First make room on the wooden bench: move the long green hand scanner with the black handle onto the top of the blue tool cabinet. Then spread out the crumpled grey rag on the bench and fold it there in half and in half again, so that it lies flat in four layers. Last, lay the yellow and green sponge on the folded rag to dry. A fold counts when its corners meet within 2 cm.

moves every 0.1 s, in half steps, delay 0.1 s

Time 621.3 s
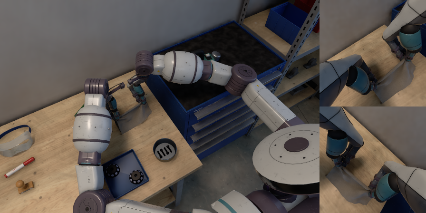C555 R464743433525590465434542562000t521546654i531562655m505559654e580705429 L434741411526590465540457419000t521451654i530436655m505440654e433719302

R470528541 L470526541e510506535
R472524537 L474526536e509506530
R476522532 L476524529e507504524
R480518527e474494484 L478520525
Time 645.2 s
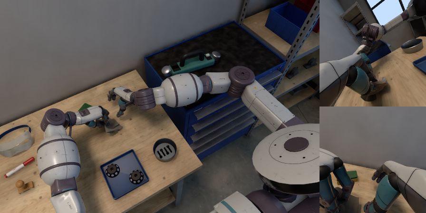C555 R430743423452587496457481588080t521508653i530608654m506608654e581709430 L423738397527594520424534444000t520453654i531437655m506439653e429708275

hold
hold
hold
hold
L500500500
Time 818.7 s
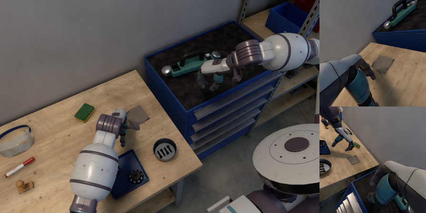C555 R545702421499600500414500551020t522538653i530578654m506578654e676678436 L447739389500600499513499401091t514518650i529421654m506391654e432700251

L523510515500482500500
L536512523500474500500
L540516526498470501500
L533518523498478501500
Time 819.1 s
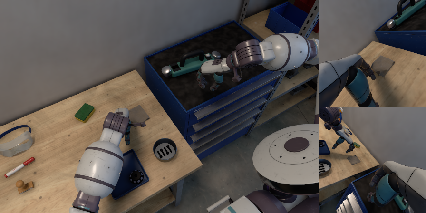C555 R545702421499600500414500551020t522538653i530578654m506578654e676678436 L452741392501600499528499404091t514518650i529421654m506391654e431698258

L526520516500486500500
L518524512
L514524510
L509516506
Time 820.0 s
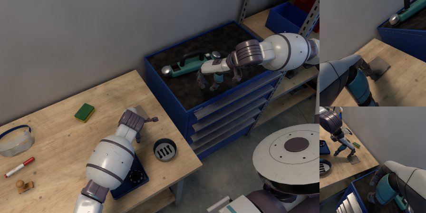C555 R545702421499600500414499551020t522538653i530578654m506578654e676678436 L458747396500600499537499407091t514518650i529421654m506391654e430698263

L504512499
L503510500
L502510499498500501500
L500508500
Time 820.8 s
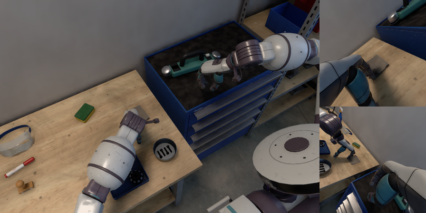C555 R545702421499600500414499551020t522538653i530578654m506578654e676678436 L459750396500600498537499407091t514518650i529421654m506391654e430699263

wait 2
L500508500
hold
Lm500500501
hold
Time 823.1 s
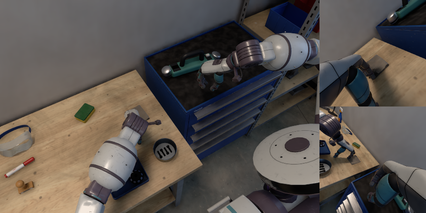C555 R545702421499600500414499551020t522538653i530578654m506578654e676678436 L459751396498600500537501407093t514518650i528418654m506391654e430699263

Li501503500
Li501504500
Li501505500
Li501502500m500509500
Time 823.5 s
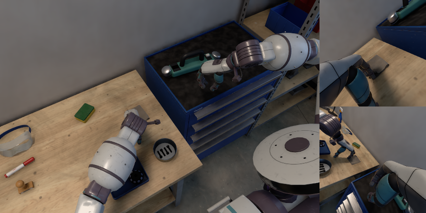C555 R545702421499600500414499551020t522538653i530578654m506578654e676678436 L459751397498600500537501407091t514518650i530420654m506391654e430699263

hold
Li500499500
hold
hold
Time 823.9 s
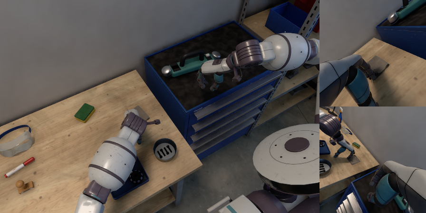C555 R545702421499600500414499551020t522538653i530578654m506578654e676678436 L459751397498600500537500407087t514518650i530422654m506399654e430699263

Lm500502501
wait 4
L497510500498508497500
L496510498498518497500
L494510499496528498500
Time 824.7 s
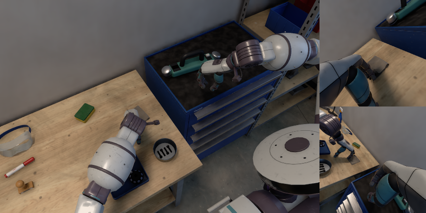C555 R545702421499600500414499551020t522538653i530578654m506578654e676678436 L458751397498600500531500405086t514518650i530422654m505400654e430699262

L493510500496534498500
Re500500500 L492510503498538497500e501502492
L492510503499536498500e501500494
L494510502499528498500
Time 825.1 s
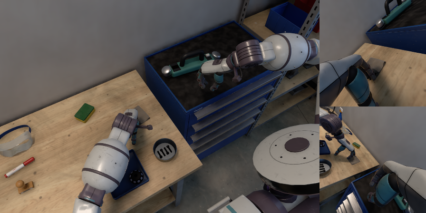C555 R545702421499600500414499551020t522538653i530578654m506578654e676678436 L457751397498600500505500400084t514518650i530422654m505403654e430700260

L496510501498520497500
hold
hold
hold
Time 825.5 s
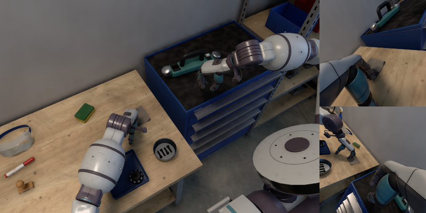C555 R545702421499600500414499551020t522538653i530578654m506578654e676678436 L456751397499600500496500400085t514518650i530422654m505403654e430700260

Lm500510501
hold
Lm500511500
hold
hold
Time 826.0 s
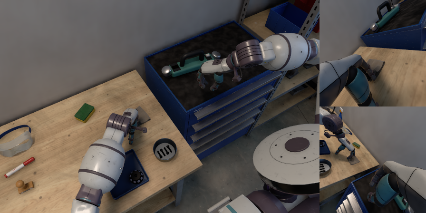C555 R545702421499600500414499551020t522538653i530578654m506578654e676678436 L457751397499600500496500400079t514518650i530422654m505413654e430700260

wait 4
L499506498
L499502498
L500500500
L500494500
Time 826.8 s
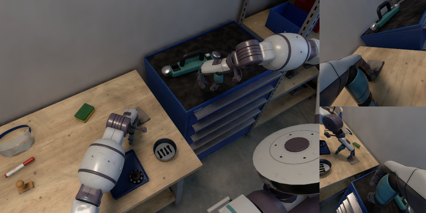C555 R545702421499600500414500551020t522538653i530578654m506578654e676678436 L456750397499600499496499400079t514518649i530422654m505414654e430700260

L500480500498494501500
L497468500500488500500
L493462493500482500500
L484464484500476500500
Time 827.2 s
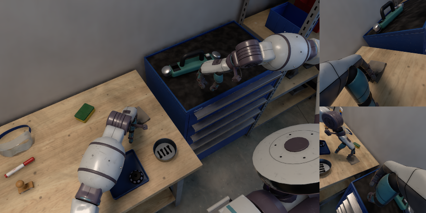C555 R545702421499600500414500551020t522538653i530578654m506578654e676678436 L456745396499600499504499400079t514518649i530421655m505415654e431699259

L473472472499474498500
L465480464499476498500
L470486467500480500500e506498464
L478490476500486500500
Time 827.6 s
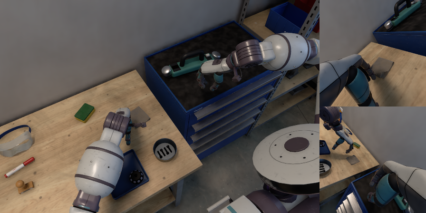C555 R545702421499600500414500551020t522538653i530578654m506578654e676678436 L449740390500600499522499402079t514518649i530421655m505415654e432699253

L490494490
L496498498
hold
hold
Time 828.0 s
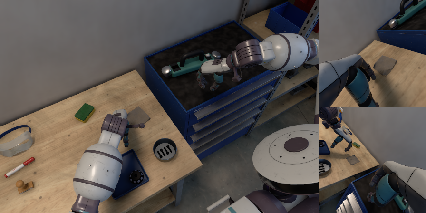C555 R545702421499600500414500551020t522538653i530578654m506578654e676678436 L448739388501600499525499403079t514518649i530421655m505415654e432699251

L510498510500492497500t507489504i500481500m500487501
L519496523500484493500t507485504
L530494535496478488500t506483503i500484500
L536492543495474486500t503486501
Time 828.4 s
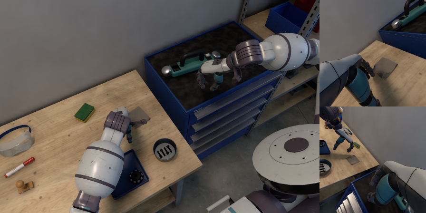C555 R545702421499600500414500551020t522538653i530578654m506578654e676678436 L452738392506600498535496406080t520504653i530403655m505403655e431697257

L538492547497472485500t501489500e495476559
L537492542498472487500t500490500e498478556
L531498534499476488500t500489500e500482549
L526506526499484491500t500489500
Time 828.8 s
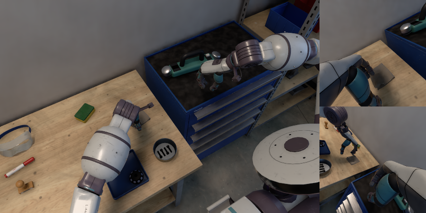C555 R545702421499600500414500551020t522538653i530578654m506578654e676678436 L460737401517599499552490415068t521490653i530402655m505402655e431693269

L519510521499492496500t500494500i500505499m501502499
L520516518t500500499i500499500m501500500
L520522515t500499500i500499500
L519524513t500498500m500499500
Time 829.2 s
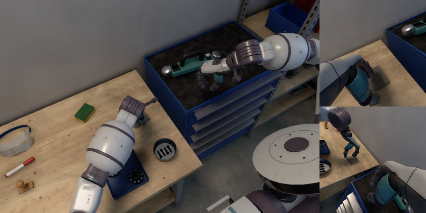C555 R545702421499600500414500551020t522538653i530578654m506578654e676678436 L465740406519598499555488417062t521485653i530403655m506402655e430692275

L516524513
L514522512
L509514509
hold
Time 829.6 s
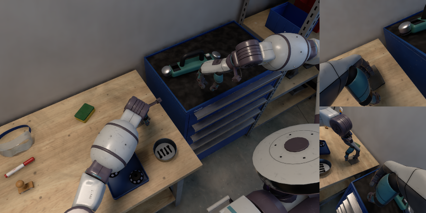C555 R545702421499600500414500551020t522538653i530578654m506578654e676678436 L468745408519598499555489417060t522483653i530402655m506402654e430693278

hold
hold
L502502499
L503506500
L504510502
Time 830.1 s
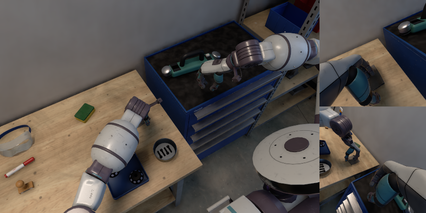C555 R545702421499600500414500551020t522538653i530578654m506578654e676678436 L468745408519598499555489417060t522483653i530402655m506402654e430694278

L504510502
L501506502
L501504502
hold
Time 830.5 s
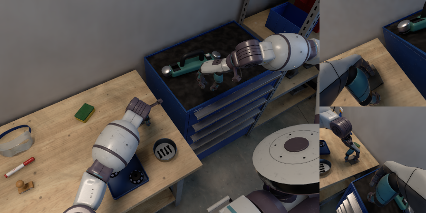C555 R545702421499600500414500551020t522538653i530578654m506578654e676678436 L468746409519598499555489417060t522483653i530402655m506402654e430694279

L500502500
L499502498
hold
L500502500
L500504500
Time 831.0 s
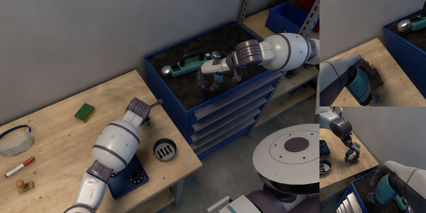C555 R545702421499600500414500551020t522538653i530578654m506578654e676678436 L468747408519598499555489417060t522483653i530402655m506402654e430694279

hold
L500502500
L500502500
L500504500
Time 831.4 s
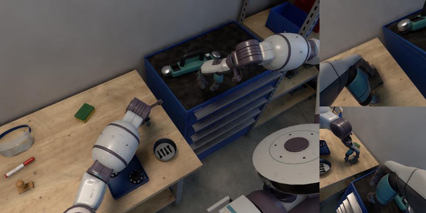C555 R545702421499600500414500551020t522538653i530578654m506578654e676678436 L468748408519598499555489417060t522483653i530402655m506402654e430695279

hold
L500502500
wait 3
L500498497
L499498496
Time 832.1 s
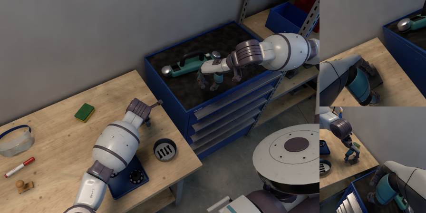C555 R545702421499600500414500551020t522538653i530578654m506578654e676678436 L468748408519598499555489417060t522483653i530402655m506402654e430695278

L499498491
L499500491
L499500491
L500500493e500494490
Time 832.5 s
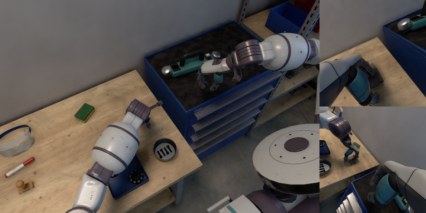C555 R545702421499600500414500551020t522538653i530578654m506578654e676678436 L468748407519598499555489417060t522483653i530402655m506402654e430695277

L498498494
hold
hold
hold
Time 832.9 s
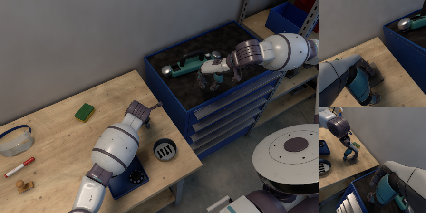C555 R545702421499600500414499551020t522538653i530578654m506578654e676678436 L468747406519598499555489417060t522483653i530402655m506402654e430694276

L502500499
L500498497
L499496496
L498492494
L500490493
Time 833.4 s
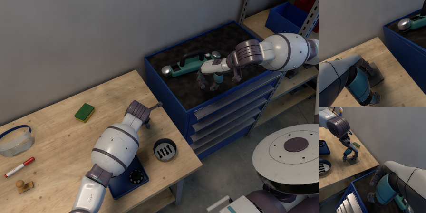C555 R545702421499600500414500551020t522538653i530578654m506578654e676678436 L468747405519598499555489417060t522483653i530402655m506402654e430694275

L500490493
L499494496
hold
hold
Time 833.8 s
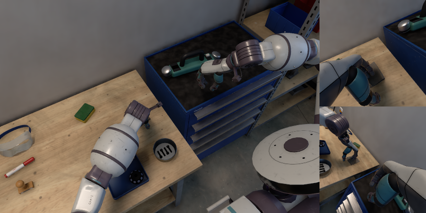C555 R545702421499600500414500551020t522538653i530578654m506578654e676678436 L468745404519598499555489417060t522483653i530402655m506402654e430694274

L499494498
L499488496
L499488491
L498492487
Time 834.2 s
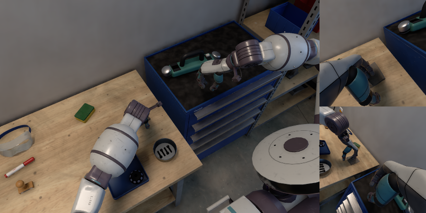C555 R545702421499600500414500551020t522538653i530578654m506578654e676678436 L468743403519598499555489417060t522483653i530402655m506402654e430694273

L498496484
L500500486
hold
L499500498
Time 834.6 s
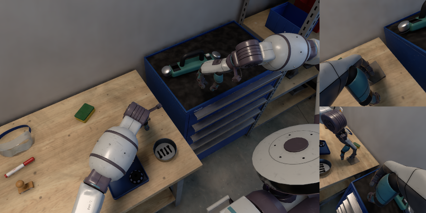C555 R545702421499600500414500551020t522538653i530578654m506578654e676678436 L467743400519598499555489417060t522483653i530402655m506402654e430694270

hold
hold
L499500491
L498500484
L499502481
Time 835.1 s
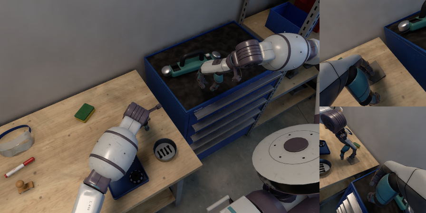C555 R545703421499600500414500551020t522538653i530578654m506578654e676678436 L467743399519598499555489417060t522483653i530402655m506402654e430695268

L499504481
L497508482
L497510485
L499508491
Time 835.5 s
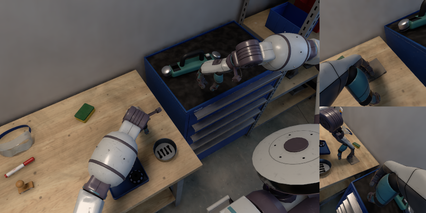C555 R545702421499600500414500551020t522538653i530578654m506578654e676678436 L467744395519598499555489417060t522483653i530402655m506402654e430696264

hold
hold
hold
L499502496
L499506488
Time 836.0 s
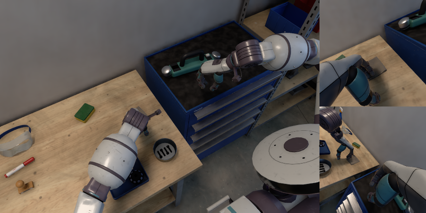C555 R545702421499600500414500551020t522538653i530578654m506578654e676678436 L467745394519598499555489417060t522483653i530402655m506402654e430697264

L498510487
L498510490
L498512494e500500490
L500512497e502496499
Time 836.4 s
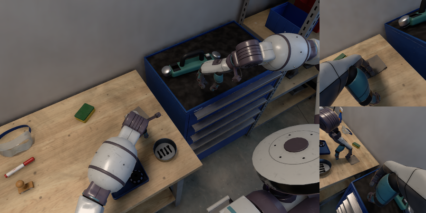C555 R545702421499600500414500551020t522538653i530578654m506578654e676678436 L466747392519598499555489417060t522483653i530402655m506402654e430698261

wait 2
L500500500
hold
L500498500
L500480500501502504500
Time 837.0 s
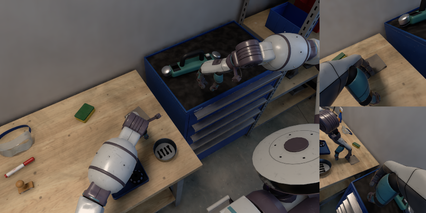C555 R545702421499600500414500551020t522538653i530578654m506578654e676678436 L466748391519598499555489417060t522483653i530402655m506402654e431697261

L498462501500504507500
L489456498500504510500
L474462494500506514500
L450474489502506516500
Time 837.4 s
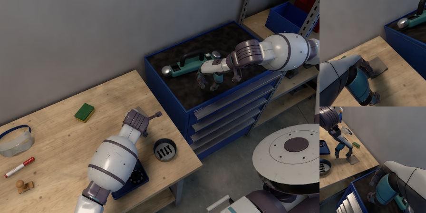C555 R545702421499600500414500551020t522538653i530578654m506578654e676678436 L464741391513599499553492416060t522483653i530402655m506402654e431695260

L432484484499506516500
L438490485499506513500e504502470
L456494489500504510500e503498480
L477496494500502507500
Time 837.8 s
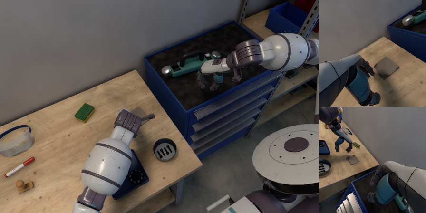C555 R545703421499600500414500551020t522538653i530578654m506578654e676678436 L452737388502600499550498413060t522483653i530402655m506402654e431696255

hold
hold
hold
hold
Lt499508500i500506500m500507500
